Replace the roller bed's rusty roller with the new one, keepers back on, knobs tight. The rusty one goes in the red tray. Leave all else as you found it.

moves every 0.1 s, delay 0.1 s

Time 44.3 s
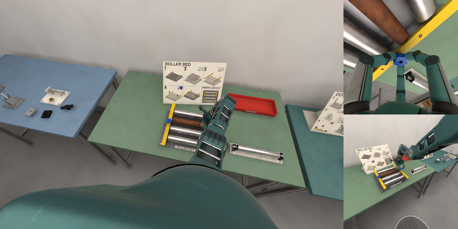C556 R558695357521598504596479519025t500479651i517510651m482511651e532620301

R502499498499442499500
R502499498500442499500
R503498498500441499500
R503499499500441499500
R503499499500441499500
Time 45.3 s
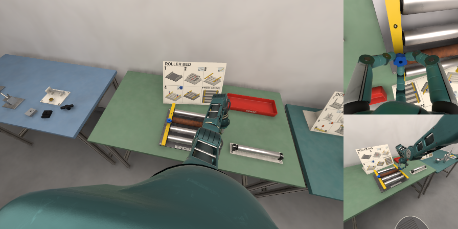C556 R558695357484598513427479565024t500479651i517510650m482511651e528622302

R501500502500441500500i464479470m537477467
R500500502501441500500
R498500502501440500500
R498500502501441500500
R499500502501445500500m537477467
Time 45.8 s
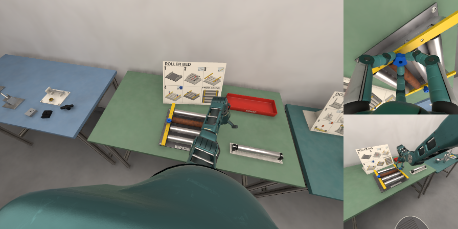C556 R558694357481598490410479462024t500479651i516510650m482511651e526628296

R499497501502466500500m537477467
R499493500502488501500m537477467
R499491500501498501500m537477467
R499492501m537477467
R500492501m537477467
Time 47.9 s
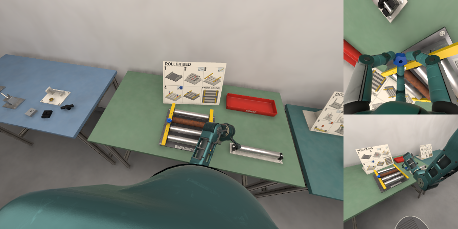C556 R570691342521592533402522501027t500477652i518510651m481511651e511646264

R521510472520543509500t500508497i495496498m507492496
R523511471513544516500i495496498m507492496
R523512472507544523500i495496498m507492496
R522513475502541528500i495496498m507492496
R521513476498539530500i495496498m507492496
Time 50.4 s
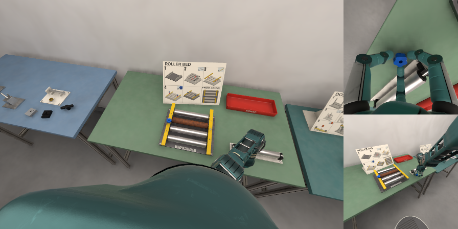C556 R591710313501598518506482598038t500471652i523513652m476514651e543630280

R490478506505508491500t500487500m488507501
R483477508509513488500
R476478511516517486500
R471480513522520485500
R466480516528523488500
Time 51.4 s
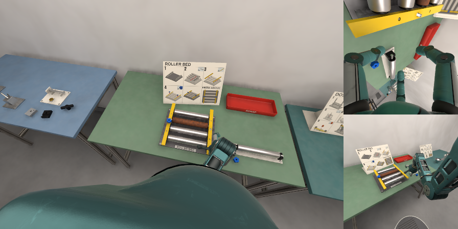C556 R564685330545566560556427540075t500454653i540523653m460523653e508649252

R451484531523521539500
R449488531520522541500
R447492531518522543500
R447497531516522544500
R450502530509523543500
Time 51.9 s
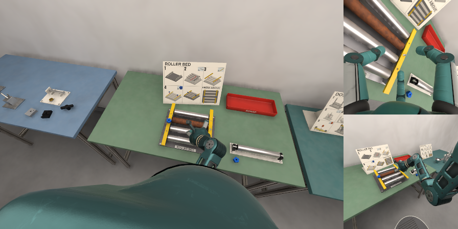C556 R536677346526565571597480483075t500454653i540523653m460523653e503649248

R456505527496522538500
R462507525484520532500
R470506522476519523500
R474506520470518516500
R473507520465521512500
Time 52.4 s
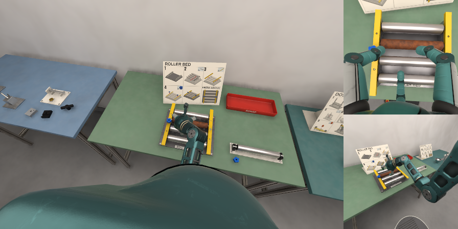C556 R513680360508585553576529441075t500454653i540523653m460523653e505648257

R472508520463524509500
R471508520468524505500
R471509519473524501500
R475508515480521498500
R481505511489515497500
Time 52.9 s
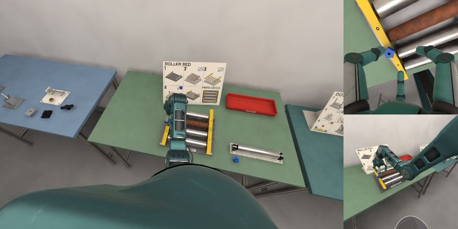C556 R498686369505599491539490409075t500454653i540523653m460523653e502635292

R489503505496509498500
R496501501
hold
hold
R500506501t500506500i495497500m505497500
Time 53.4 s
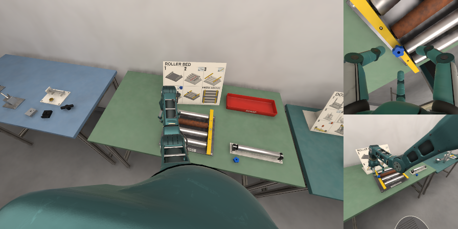C556 R493687372505598480524479405075t500454653i540523653m460523653e498628301

R500512501t500511500i490494500m510494500
R500513500t500512500i489494500m511494500
R501512500t500512500i489494500m511494500
R501512500501500501500t500512500i489494500m511493500
R500511500t500512500i489494500m511493500
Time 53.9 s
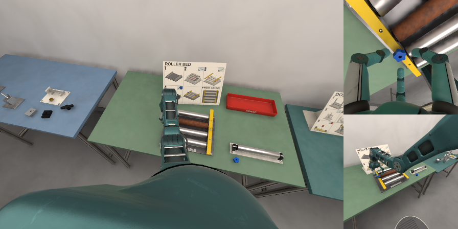C556 R493693372505598479525479405051t500466653i529517653m470517653e499628301

R500507500t500513500i489494500m512493500
R500502500500499500500t500505498i493496497m507496497
R500500500500494500500t500516492i480488488m520488488
R500500500500486499500t500526485i468481476m532481476
R499499500500468499500t500532481i462478469m538478469
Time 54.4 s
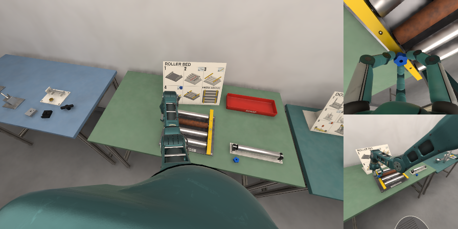C556 R493696372505598480528480406027t500478652i519511652m481511652e499628301

R499499499500450500500t500533479i460477466m539477466
R500498499500442500500i460477465m540477465
R500498498500441500500
R501498498500441500500
R501498498500441500500
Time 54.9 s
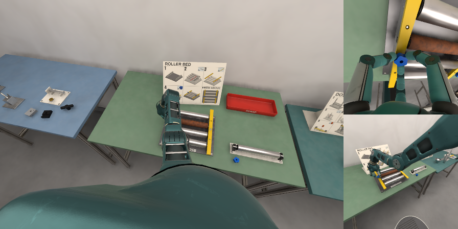C556 R493696371519598493590479462025t500480651i518511652m482510652e500626304

R502498499500441500500
R502498499499441499500
R503498500500441499500
R503498500500441499500
R503498501500441499500
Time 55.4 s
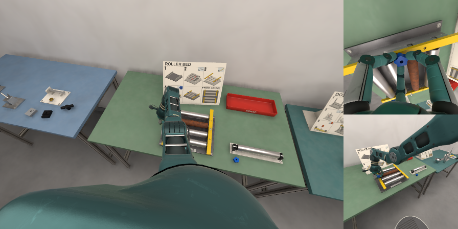C556 R493696371515598515574479564025t500480651i518511651m482511652e500619311

R503498501500441499500
R503498502500441499500
R502498502501441498500
R502498503501441498500
R502498503501441499500
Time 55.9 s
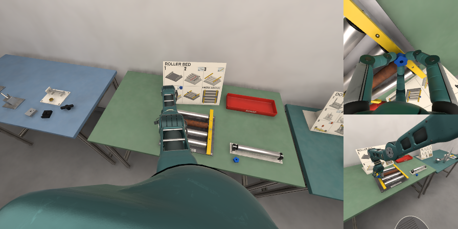C556 R493696371493598520475479594025t500480651i518511651m482511652e497615314

R500499503501440499500
R500499503502440499500
R499499503502441499500
R499499503502441499500
R498499503501440499500
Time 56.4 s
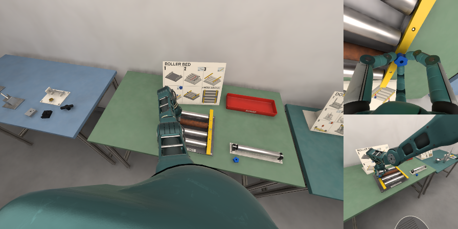C556 R493696371478598504404478519024t500480651i518511651m482511652e495620309

R498499502501440499500i459477464m541478464
R498499502502441500500
R497499501502441501500
R497499501501441500500
R497499500501445500500
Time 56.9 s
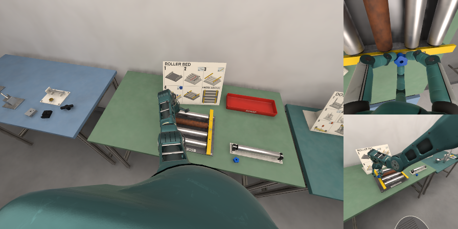C556 R493696372487598483441479422025t500480651i518511651m482510652e496627302

R499499500501466501500i459478464m541478464
R500499500501488501500i459478464m541478464
Rt500531481i459478464m541478464
Ri459478464m541478464
Ri459478464m541478464
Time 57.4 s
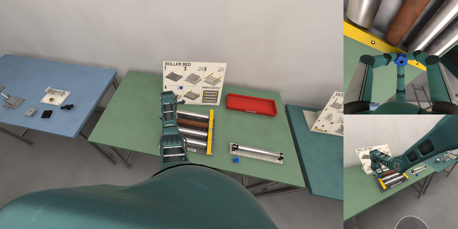C556 R493696372497598480489480403024t500481651i518511651m482511652e498628301

Ri459478464m541478464
R500498500i459478464m541478464
R500498499i459478464m541478464
Ri459478464m541478464
Ri459478464m541478464
Ri459478464m541478464
Ri459478464m541478464
Rt500517492i476487486m524487486
Rt500501500i499500500m501500500
R500498500500503500500t500499500i501500500m499500500
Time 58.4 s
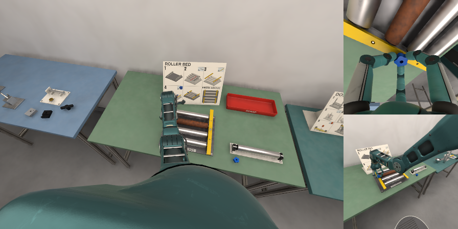C556 R493696372497598480489480403025t500480651i519511652m482511652e498628300

R500499500500508500500t500499500i501501500m499501500
R501499499500521500500t500499499i501500499m499501499
R501498499499541500500t500498499i501501499m499501499
R501498499499554500500t500491500i507504500m492504500
R501498499500559500500t500489501m491505500
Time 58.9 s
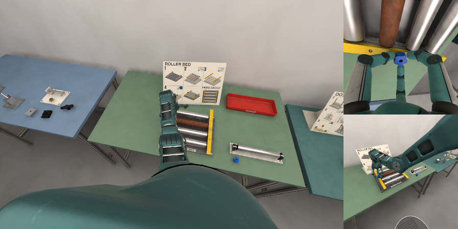C556 R493695372488598482447479418032t500476651i521512652m479512652e497628302

R501499498500559500500t500493501m493504500
R501499499500559500500m497502500
R500500499500559500500
R499500499499559500500m501500500
R499500499499559501500
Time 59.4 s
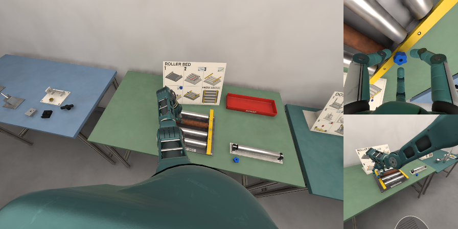C556 R493695371479598504403479512048t500468652i528516652m471517652e495623306

R500500500500559501500
R500500499499559500500
R500499499499559500500
R499499500500559501500
R499500500500559501500
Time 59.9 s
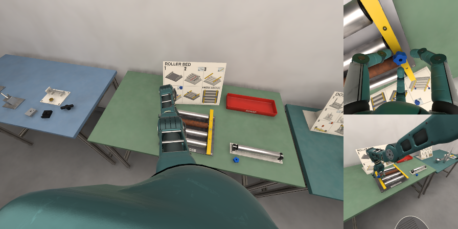C556 R493695372493598521469478593048t500468652i528516652m472516652e496616313

R499500500499559501500
R500499500499559501500
R500500500500559501500
R499500501500559501500
R500500501500559501500
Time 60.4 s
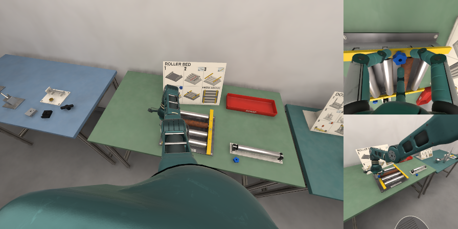C556 R493695372515598515570479568048t500468652i528516652m472516652e499618311

R500500501500558500500
R500501501500559500500
R500501501500559501500
R501502501500559501500
R501502501500558500500
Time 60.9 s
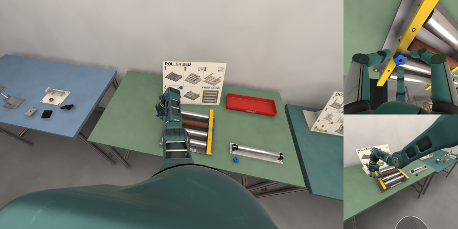C556 R493695372519598493592479466048t500468652i528516652m472516652e500624305

R500501501501545500500
R500500500501522500500
hold
hold
hold
hold
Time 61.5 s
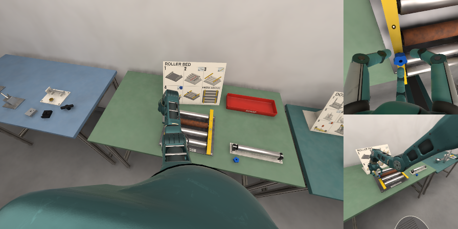C556 R493695372513598485563480425048t500468652i528516652m472516652e500627302

hold
R500501500
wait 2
R500500500
hold
Rt500502500i498499500m501499500
Rt500507500i493496500m506496500
R500500499500499500500t500511500i490494500m509495500
R499500499500494500500t500511500i490494500m509495500
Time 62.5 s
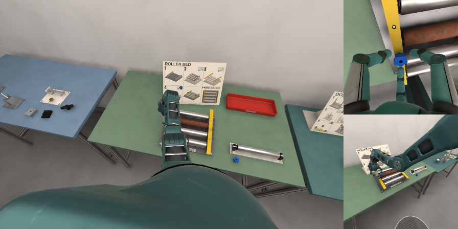C556 R493695372513598485563480425044t500470652i526515652m473516652e499627302

R499500499500485500500t500507500i496498500m509495500
R500499499499467500500t500499500m504498500
R500500498499451500500t500513494i483490491m516491492
R500500498500443500500t500525486i469482478m529483480
R500500499500441500500t500536477i459476464m539477465
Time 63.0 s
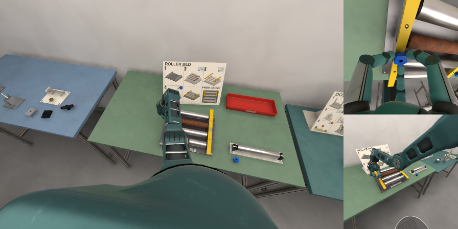C556 R493695372519598492590479462028t500477652i519511653m481511653e500625304

R500499498500441500500t500536477i459476464m539477465
R501499498500441500500i460477464
R501499498500441500500i461477465
R502499498500441499500t500534478i461477465
R502499499500442499500
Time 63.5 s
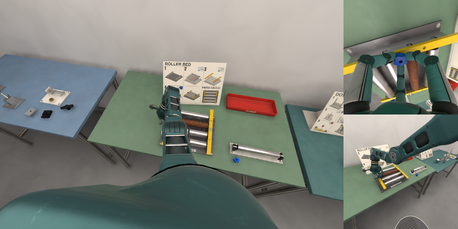C556 R493696371515598514574479564024t500479651i517510651m482511652e500618310

R502499499500442499500
R502499500500441499500
R502499500500441499500
R502499501501441499500
R502499501501441500500
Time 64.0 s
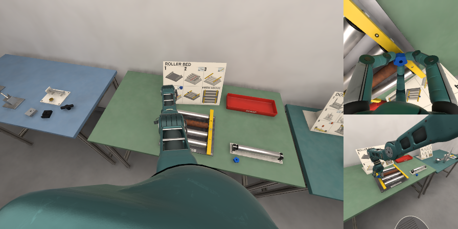C556 R493696371494598520475479595024t500479651i517510651m482511652e497614314

R502499501501441500500
R502499502501441499500
R501499502501441499500
R501499502501442500500
R500499502501442500500
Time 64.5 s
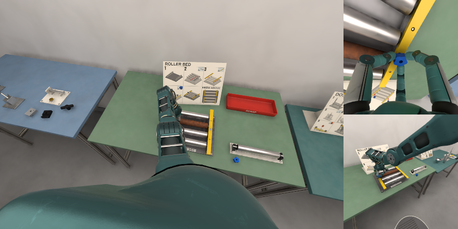C556 R493696371479598503404479518024t500479651i517510651m482511652e495620309

R500499502501441500500
R499499502501441501500
R499499502501441501500
R498499501501441501500
R498499501501445500500i461476465m539476465
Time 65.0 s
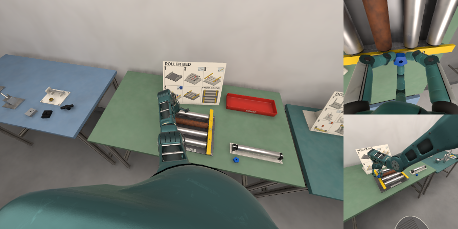C556 R493695372487598483441479422024t500479651i517510651m482511652e496627302

R498499501500466500500
R499499501500488500500i461476465m539476465
Ri461476465m539476465
Ri461476465m539476464
Rt500527485i469481476m532480476
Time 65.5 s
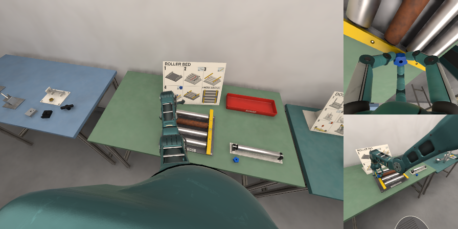C556 R493695372498598480490480403024t500479651i517510651m482511652e497628301

Rt500510496i488492494m512492494
R499499501499502501500t500499500i500500501m500500501
R500499501499506501500t500499500i501500500m499500500
R501500500499514500500t500498500i501500500m499501500
R501500499499532500500t500498500i501500499m499501499
R501499498499550500500t500494500i505503499m496503499
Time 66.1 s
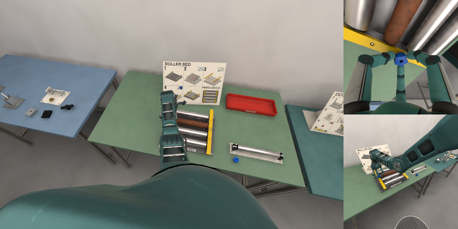C556 R493695372494598480474479406030t500476652i520511653m479512653e497628301

R501499498499558500500t500492500i509505499m493504499
R502499498499560499500m493504500
R502499498499560499500t500496501
R501499499500559499500i502501501
R500500499500559500500
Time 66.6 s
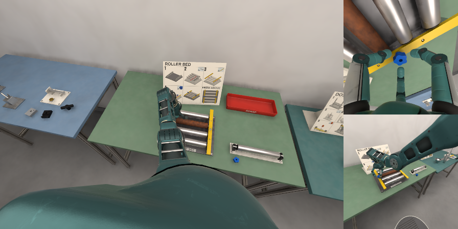C556 R493694372479598496405478480048t500468652i529517652m472516652e496624305

R500500498499559500500
R500500498499559500500
R499500499499559500500
R499500499499559500500
R500499500500559500500
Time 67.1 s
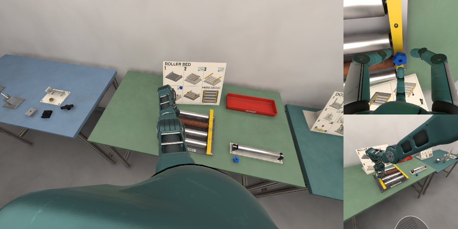C556 R493695371487598517440479577049t500468653i529517653m472516652e496617311

R500499500500559501500
R499500499500559501500
R499500500499559500500
R500500500499559501500
R500500501500558501500
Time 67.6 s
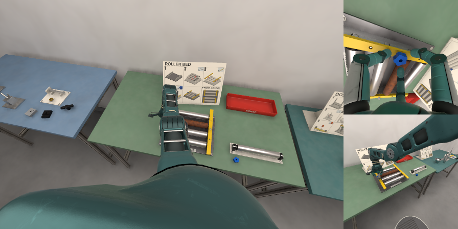C556 R493694372510598519544479588049t500468653i529517653m472516652e498615313

R499501501500559500500
R500500501500559500500
R500500501501559501500
R501501501501559500500
R501501501500559500500
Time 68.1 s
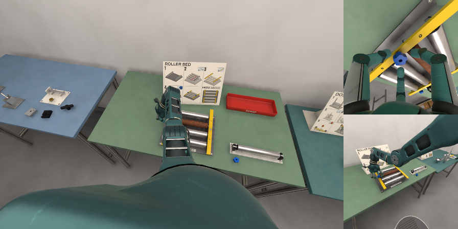C556 R493695372521598500598479499049t500468653i529517653m472516652e500622307

R500502501500558500500
R500502501500555500500
R500501500501534501500
hold
hold
